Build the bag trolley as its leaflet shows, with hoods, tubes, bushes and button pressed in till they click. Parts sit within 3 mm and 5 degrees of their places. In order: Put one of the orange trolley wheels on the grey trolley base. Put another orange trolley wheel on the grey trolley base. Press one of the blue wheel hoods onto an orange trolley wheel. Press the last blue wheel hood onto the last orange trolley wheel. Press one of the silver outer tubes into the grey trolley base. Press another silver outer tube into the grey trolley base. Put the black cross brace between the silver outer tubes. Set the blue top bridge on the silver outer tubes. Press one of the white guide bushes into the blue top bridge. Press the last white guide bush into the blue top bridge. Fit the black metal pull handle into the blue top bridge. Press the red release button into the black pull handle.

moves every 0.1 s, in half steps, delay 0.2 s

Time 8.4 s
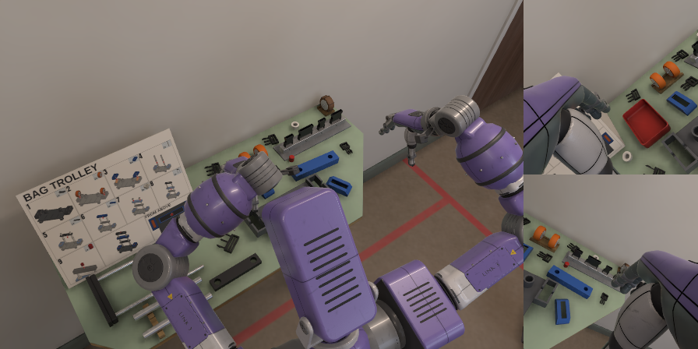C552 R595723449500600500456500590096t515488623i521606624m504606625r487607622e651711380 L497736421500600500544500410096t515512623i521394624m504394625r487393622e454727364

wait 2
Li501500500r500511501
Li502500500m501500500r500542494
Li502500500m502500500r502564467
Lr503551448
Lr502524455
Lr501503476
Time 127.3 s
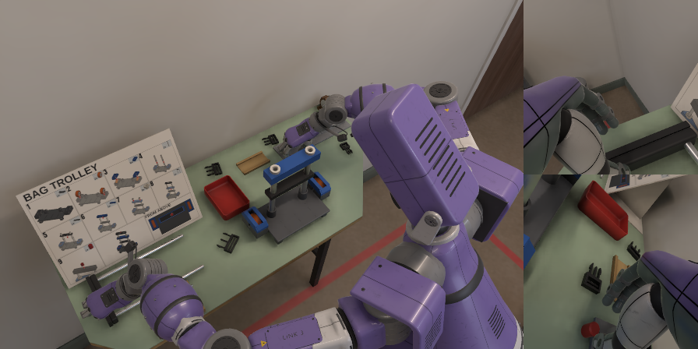C552 R537793501492597522406500466034t515522624i523571626m506571626r490540566e632723489 L409789370478594526583504556045t515483625i524423626m506423625r490460566e493732317

hold
R500502500 L500504500
R499516504 L497516503
R498532507 L496532506500498500500
R496540508 L492540509
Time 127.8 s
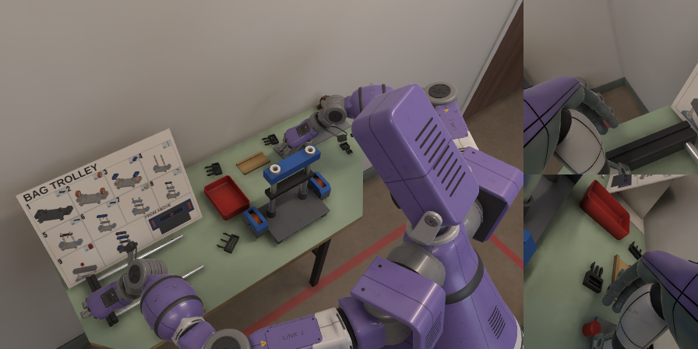C552 R537793502492597523406500466034t515522624i523571626m506571626r490540566e632723489 L409789370478594526583504556045t515483625i524423626m506423625r490460566e493732317

R496534508 L490538509
R499518504 L492534509
L494530506
R500500500 L496518506
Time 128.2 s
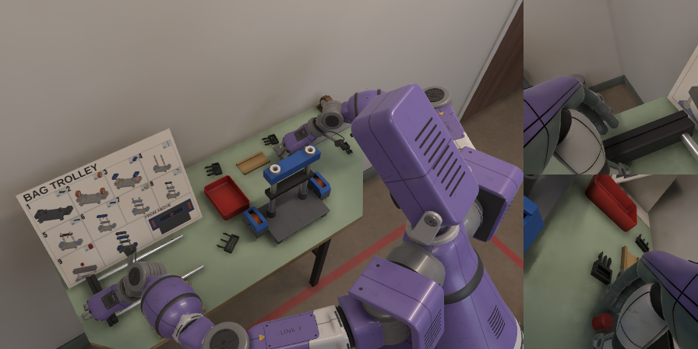C552 R536801503492597523406500466034t515522624i523571626m506571626r490540566e629727488 L407798371478594526582504556045t515483625i524423626m506423625r490460566e492735322

hold
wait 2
Rt500505500i500494500m500494500 Lt500492500i500507500m500505500
Rt500511500i500488500m500488500 Lt500487500i500513500m500511500
Rt500511500i500488500m500488500 Lt500486500i500514500m500512500
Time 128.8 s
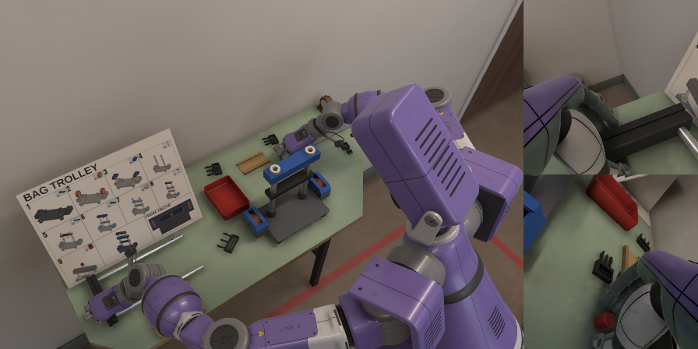C552 R536801503492597523406500466034t515522624i523571626m506571626r490540566e629727488 L407801372478594526582504557045t515483625i524423626m506423625r490460566e492738324

Rt500509500i500494499m500494499 Lt500488500i500510500m500512500
Rt500503500i500497499m500497499 Lt501498499i499503499m500500499
Rt501505498i500496498m500496498 Lt502487495i498508496m500503497r500500498
Rt502516494i499490497m499491496r500500498 Lt503475490i498513495m499508495r500500497
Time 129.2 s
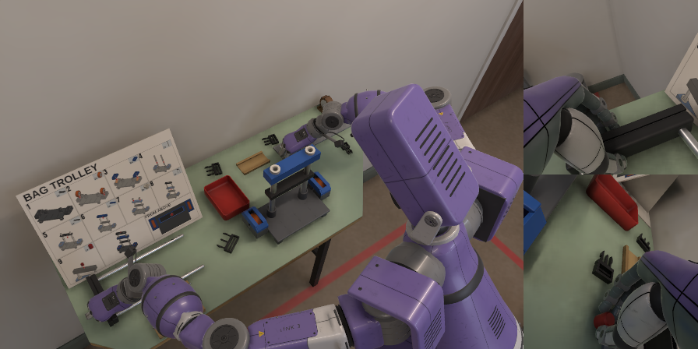C552 R536801503492597523406500466013t515532625i524560626m506560626r490540566e629727488 L407801372477594526582504557023t515472625i524435627m506434626r490460566e492738324

Rt503526489i498486495m499487494r500500497 Lt503470488i498516494m499512495
Rt503527489i497486495m499487494 Lt503472489r500500497
Rt503526489i497486495r500500497 Lt503472489i497518495m500512496r500500497
Ri497485495m499487494r500500497
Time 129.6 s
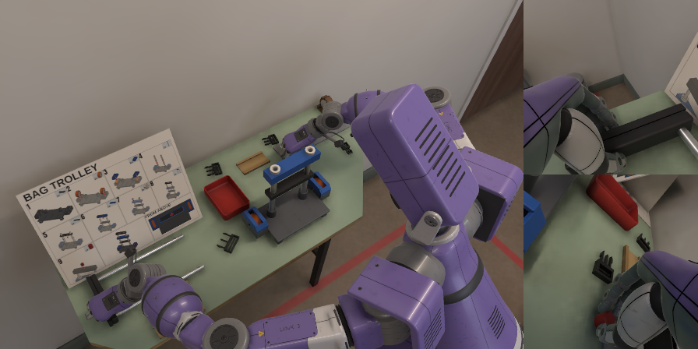C552 R536801503492597523406500466009t515534624i524559625m506558625r490540564e629727488 L407801372478594526582504557020t515470624i524435625m506434624r490460563e492738324

Rt502524490i497486495m499488495 Li498517494r500500497
Rt502521491i497487495m500489495r500501497
R500486500500502500500t501517494i497490496m500492496e501486502 L500486500500502500500
R502458499498504501500t501515495i498491497m500493497r500501497e509472503 L501464502500508500500t504471488r500499498
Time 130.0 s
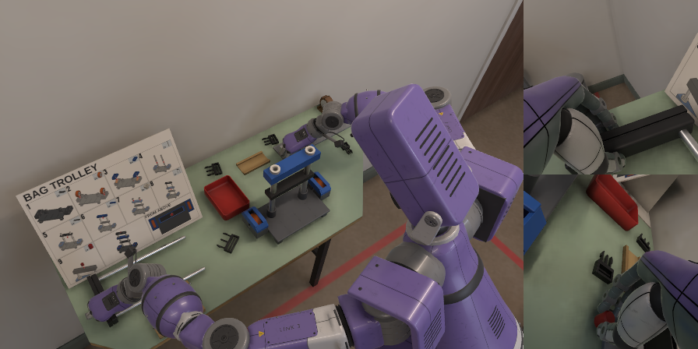C552 R536801503492597523406500466008t515535623i525558625m505557625r490540561e629727488 L407801372477594526582504557020t514470624i523436626m507435624r490460561e492738324

R506428494496512501500t501513496i498492497m500494497 L506446504500516500500
R515408487494520500500t501512496m500495497r500501498 L513436508499528503500
R522400478492524501500t501512496m500495498 L524438515497536503500r500499499
R529396474492526501500m500495498r500501499 L530438522497538505500e508468453
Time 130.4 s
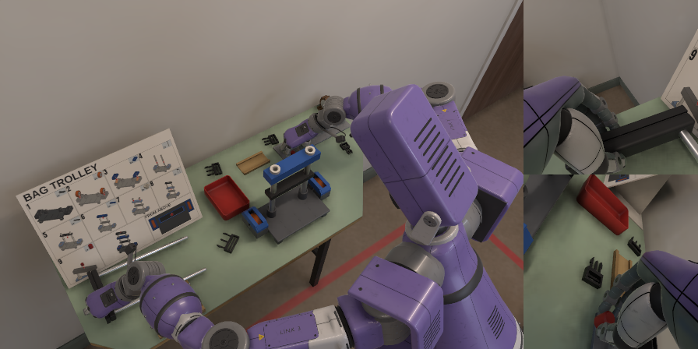C552 R537793503492597522405499470009t515534624i524559625m506557625r490541557e632722489 L407795373479594527586504552020t514471624i525436625m507435624r490459557e492735321

R534402470491526499500t501516495i498491497m500493497r500501499 L538444525497536505500
R537400467491528499500t501518494i498490496m500492496e544466492 L543444528497538505500t506471488r499499499
R539398464489528499500i498489496e542468486 L546444531498538507500
R540398462489526499500e540472487 L551444532499538509500
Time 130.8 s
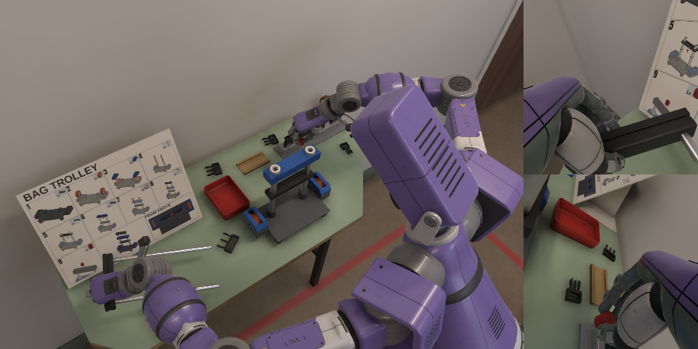C552 R543771497495598517401497488009t515534624i524559625m506557625r490543556e642714488 L414782377483594530596509527020t514470624i525436625m507435624r490458557e494729311

R541402463491526499500t502517494i498490496m500493497e530474488 L551444532499536511500
R541402463491526499500e526478489 L553444533499536511500
R539400466489528499500e518474490 L554440535500536513500
R537404467489526499500e514474491 L552442536500536513500
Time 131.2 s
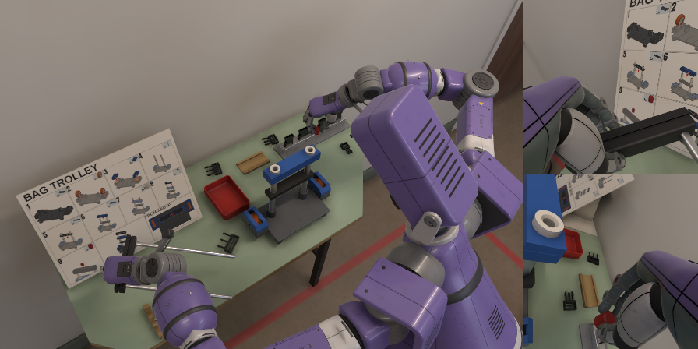C552 R550752490498599512400497506009t515534624i524558625m506557625r490543555e651708485 L423771383485594532599515502020t514471624i525436625m507435624r489457556e496725304

R536404467491526499500e506470492 L554440535501536515500
R534408468491526499500e494474496 L558442536503534516500
R529416472491522499500e489480499 L562440534505532515500
R523436475493516498500e485484501 L565438537506532517500
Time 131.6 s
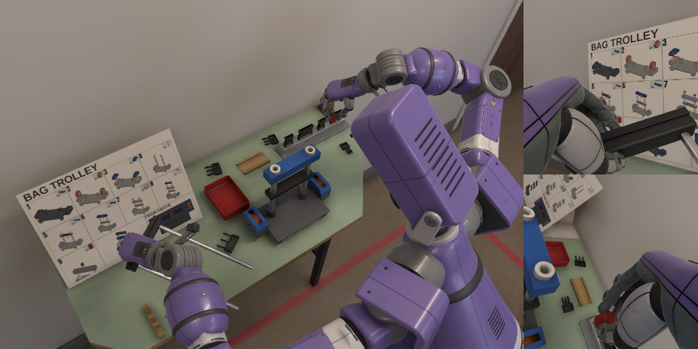C552 R560728481499600505404498529009t515534624i524558625m506557625r490543555e654703483 L436757392484592536592527473020t514471624i525436625m507435624r489457556e499722299

R516458484496510499500e487488500 L566434539508532518500
R508480493497506499500 L564432542510532518500
R501496497 L564434542511532520500t506470488m498512495
L567434543513530521500
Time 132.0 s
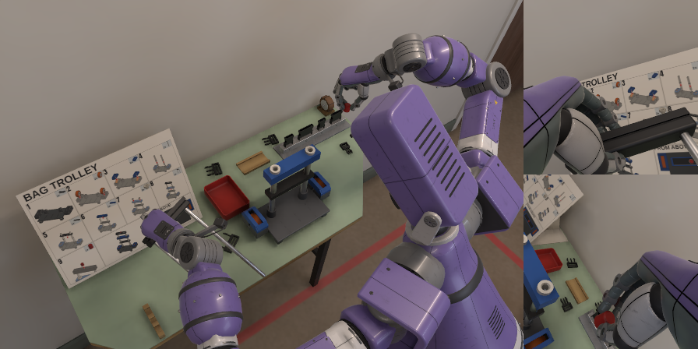C552 R565715476499600501409499541009t515534624i524558625m506557625r490543555e653700483 L448745399481588543581538456020t514471624i525436625m507435624r489457556e500720295

L568434541515526520500
L573430541517526520500
L573428543519524519500
L569432543519522519500
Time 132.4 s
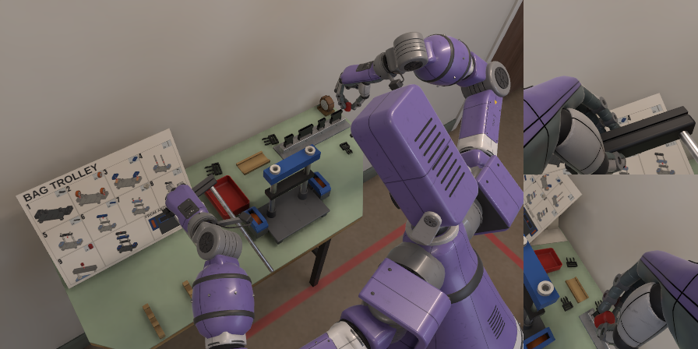C552 R565714476500600500410500543009t515534624i524558625m506557625r490543555e652699483 L464729409479580556560556443020t515471624i525436625m506435624r489457556e501718295

L569434543521520518500
L571432542523518520500e486494528
L571432542525516519500
L573428543527514518500
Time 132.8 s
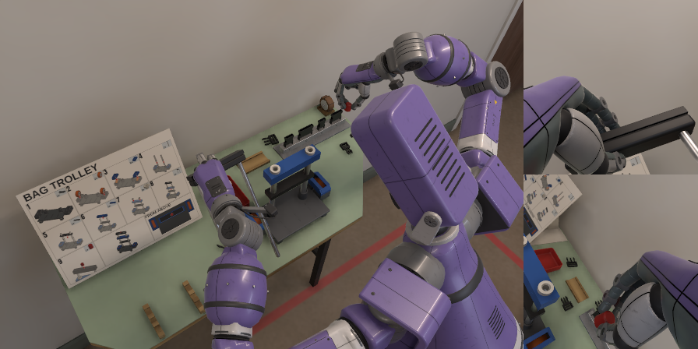C552 R565714476500600500410500543009t515534624i524558625m506557625r490543555e652699483 L480713419478567571541572444020t515471624i525436625m506435624r489457556e499718298

L571432544527510517500
L571430544528510516500
L567432543528508516500e476512575
L567432543531504517500e478512587
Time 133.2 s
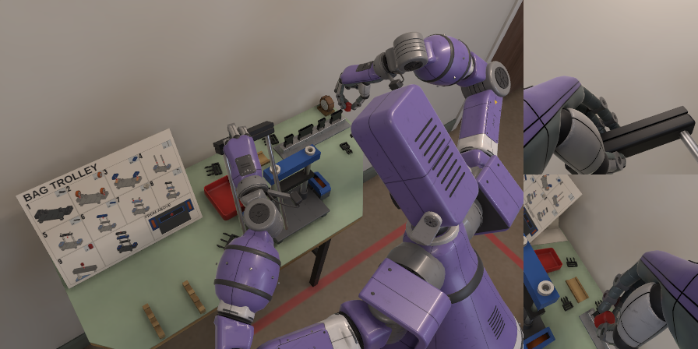C552 R565714476500600500410500543009t515534624i524558625m506557625r490543555e652699483 L496697429478549584524586456020t515471624i525436625m506435624r489457556e494718308

L569434544531502517500e481512597
L570434546531502517500e490512609
L570434546533500517500e496514615
L567438543532498515500e503514613
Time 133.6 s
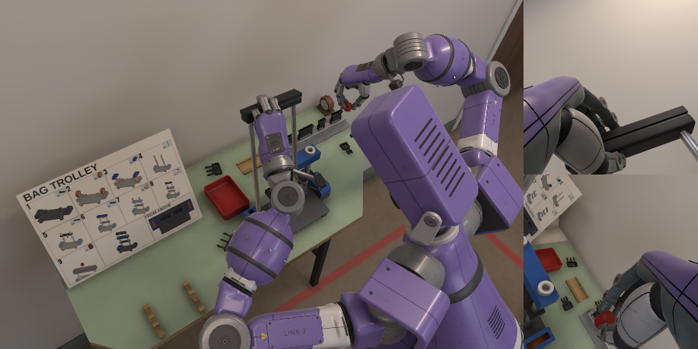C552 R565714476500600500410500543009t515534624i524558625m506557625r490543555e652699483 L510682439477527593512596475020t515471624i525436625m506435624r489457556e490721326

L553464533525496511500e508516588
L533502518515498508500e510526549
Ri497489496 L513522506
L503514501503500501500
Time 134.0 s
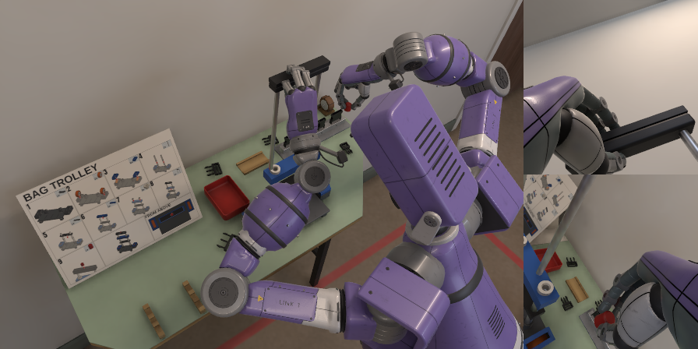C552 R565714476500600500410500543009t515534624i524558625m506557625r490543555e652699483 L523669447474505597502600495020t515471624i525436625m506435624r489457556e490723350

hold
hold
L500500500
L499502498501500497500
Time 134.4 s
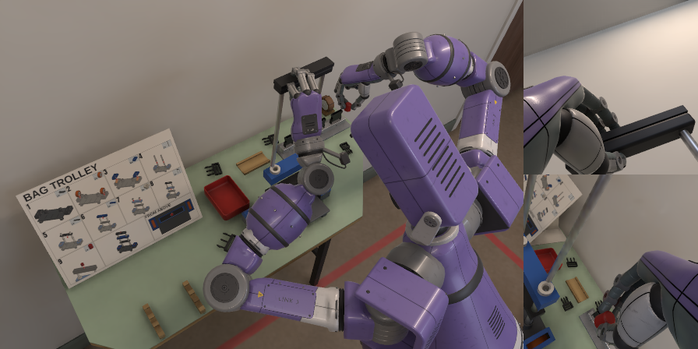C552 R565714476500600500410500543009t515534624i524559625m506557625r490543555e652699483 L526671449473500596500600500020t515471624i525436625m506435624r489457556e491727352

L499504498503502495500
L502506499
L502508499
L500510500
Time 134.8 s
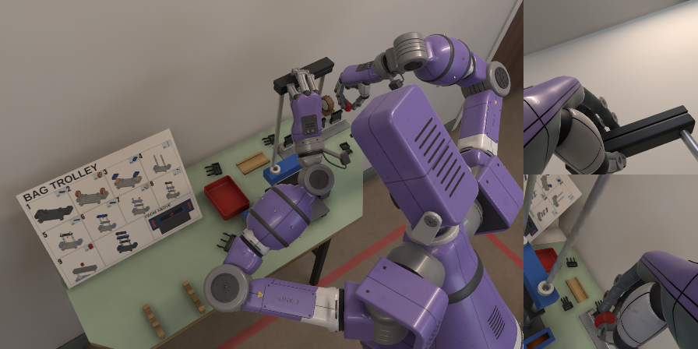C552 R565714476500600500410500543009t515534624i524559625m506557625r490543555e652699483 L526672448474500597501600501020t515471624i525436625m506435624r489457556e491728352

L500510500
L500508500
L500510500
L500510500
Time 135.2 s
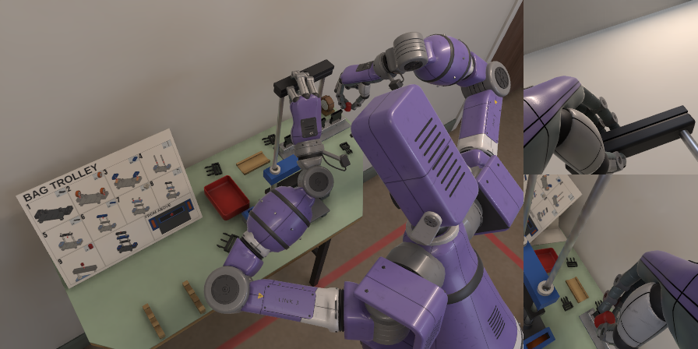C552 R565714476500600500410500543009t515534624i524559625m506557625r490543555e652699483 L526674448474499597502600501020t515471624i525436625m506435624r489457556e491730352

L500510500
L500510500i496517494m500511496
L500510500
L500508500
